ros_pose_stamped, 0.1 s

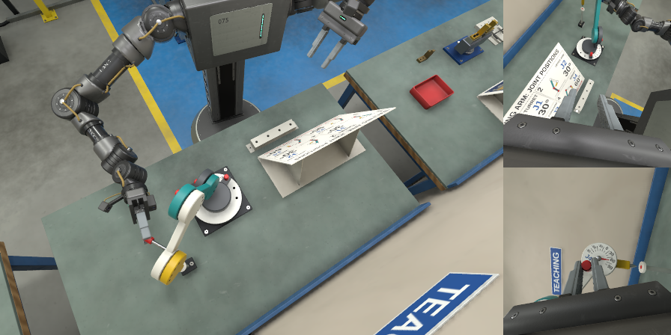R 698 -467 252, 97 8 21, 22 -26 -94, 17. L 429 112 424, 24 -54 -81, -91 -41 1, 40. Base. Camera 843 -278 965, -31 18 -93, 35 93 7
right_pose: {position: {x: 0.6982, y: -0.4672, z: 0.2517}, orientation: {x: -0.518, y: 0.356, z: -0.603, w: 0.491}}
right_gripper: {position: 0.0168}
left_pose: {position: {x: 0.4294, y: 0.1123, z: 0.4237}, orientation: {x: 0.799, y: -0.516, z: 0.257, w: 0.170}}
left_gripper: {position: 0.0397}
base: {forward: 0.0000, left: 0.0000, turn_left: 0.000}

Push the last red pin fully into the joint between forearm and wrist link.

right_pose: {position: {x: 0.7103, y: -0.4567, z: 0.2525}, orientation: {x: -0.518, y: 0.357, z: -0.603, w: 0.491}}
right_gripper: {position: 0.0000}
left_pose: {position: {x: 0.4291, y: 0.1124, z: 0.4239}, orientation: {x: 0.799, y: -0.516, z: 0.257, w: 0.170}}
